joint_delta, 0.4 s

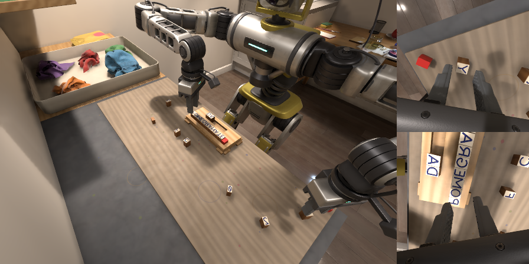R joints 99 30 -94 121 -83 87 -25, 329 -66 94, 0 0 -100, 90 44 0, 31. L joints 76 95 -77 122 91 -89 -93, 309 403 69, 0 0 -100, 86 -51 0, 32. Torso joints 325. Base. Camera 640 348 513, -43 -53 -73, -78 62 2

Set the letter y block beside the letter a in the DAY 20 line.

R488555503459488513244500 B500500500
